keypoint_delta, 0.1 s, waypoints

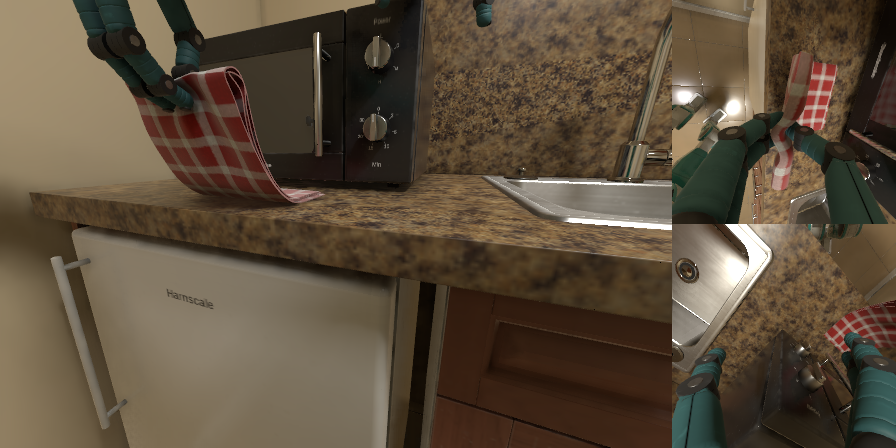R 127 -178 376, 0 100 0, -92 0 -39, 126, tips 0 -75 146, 12 74 147, -12 74 147. L -152 -58 274, 12 94 32, 32 -34 88, 0, tips 0 9 147, 12 -5 147, -12 -6 147. Camera 971, 0 26 97, 100 0 0

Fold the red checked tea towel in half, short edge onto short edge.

R500500500 L516505547488513467487507465t500488494i500509496m500509496
